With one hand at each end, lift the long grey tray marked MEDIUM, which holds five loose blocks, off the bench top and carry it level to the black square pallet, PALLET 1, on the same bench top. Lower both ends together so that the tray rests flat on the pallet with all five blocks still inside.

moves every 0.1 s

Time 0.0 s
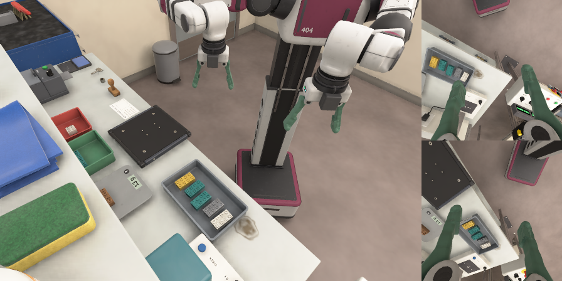C548 R505625420500600500600500493100e470571469 L564611360500600500600500493100e608569399

hold
R499500497499504499500
R497500491499510498500
R494499485498517496500
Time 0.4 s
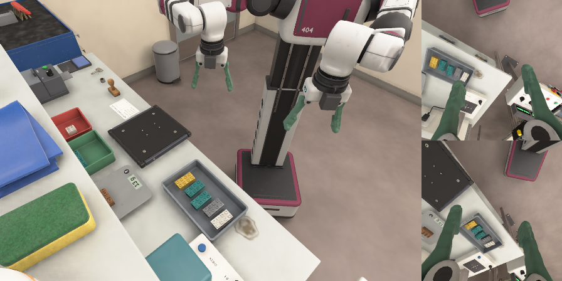C548 R504624419502600499599498486100e470573468 L564611360500600500600500493100e608569399

R491499479497523495500
R489499477497527494500
R488499477497528493500
R487500478497528494500
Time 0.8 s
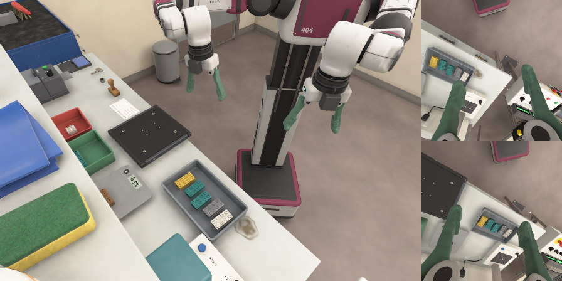C548 R498624408511599492582487445100e470577467 L563611360500600500600500493100e608569399

R487501479497528494500
R487502480498527493500
R486502481499527492500
R485502482499528492500
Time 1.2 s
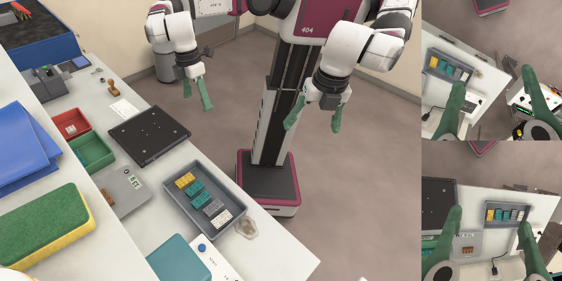C548 R492625399517597484550478416100e471582465 L563611360500600500600500493100e608569399

R485503484500528492500
R485504485500527491500
R484504485500527491500
R484504486501527491500
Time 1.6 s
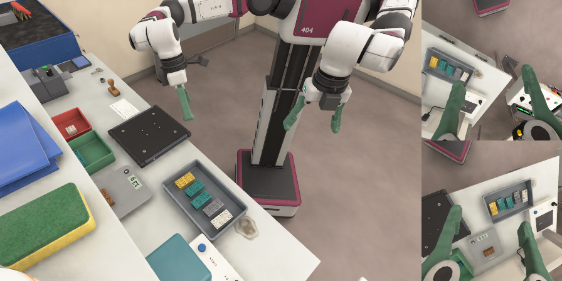C548 R485627392523595477507475403100e471585464 L563611360500600500600500493100e608569399

R484505487502526490500
R484507488502526490500
R484508488503526490500
R485509489503526490500
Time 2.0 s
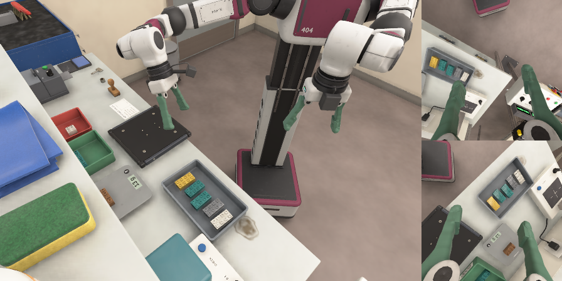C548 R477630387528592471465482408100e472590461 L563611360500600500600500493100e608569399

R486509490504526490500
R486509491504526489500
R486510493504525489500
R489509495503519492500
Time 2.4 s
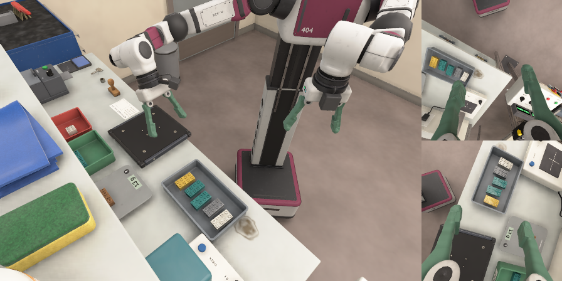C548 R471634383531589466431496428100e474593458 L563611360500600500600500493100e608569399

R493507497502513495500
R497504499501507497500
hold
hold
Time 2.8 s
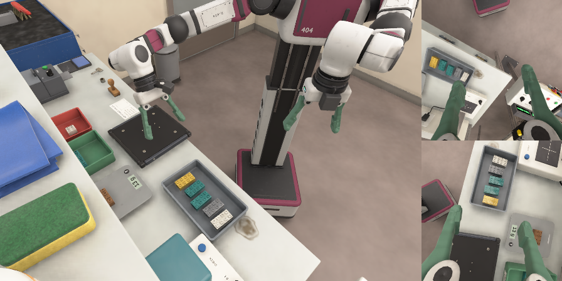C548 R470636383532588464425500434100e474595457 L563611360500600500600500493100e608569399

R500499500500500501500
hold
R500500500
R501504500e500504500 L500504500e500505500
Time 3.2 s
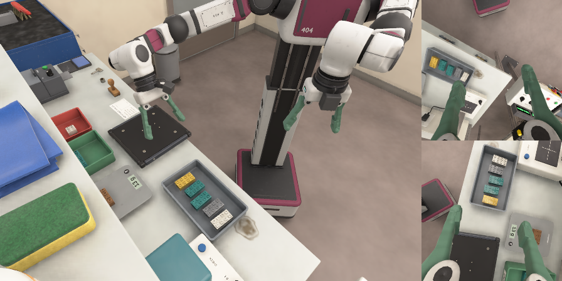C548 R470636383531588464425500434100e474595457 L563611360500600500600500493100e608569399

R501510500e500510500 L500510500e500511500
R500516500e500516499 L501516500e500517500
R500521500e500520499 L500521500e500522500
R500525500e501523500 L500526500e500526500
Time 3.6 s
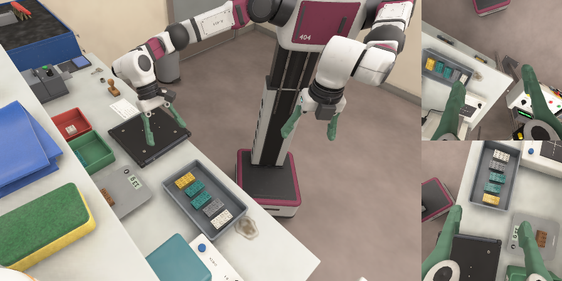C548 R470644383531588464425500434100e474601457 L563620360500600500600500493100e608576399

R500523500e501522500 L500523500e500523500
R500520500e500520499 L501520500e500520500
R501519500e500519499 L501518500e500519500
R501518501e500519500 L501518500e500518500
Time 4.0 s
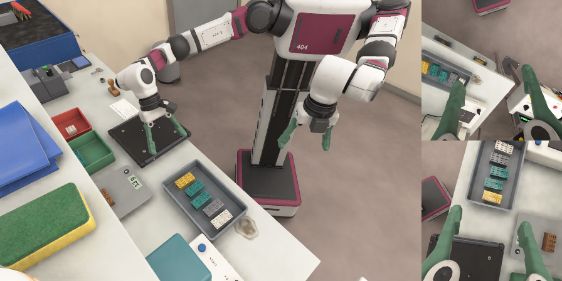C548 R470654383531588464425500434100e475611457 L563629360500600500600500493100e608586399

R500520501e500520500 L500520500e500520500
R500520500e500521499 L500521500e500521500
R500520500e500521499 L500520500e500521500
R500521500e500521500 L500521500e500522500
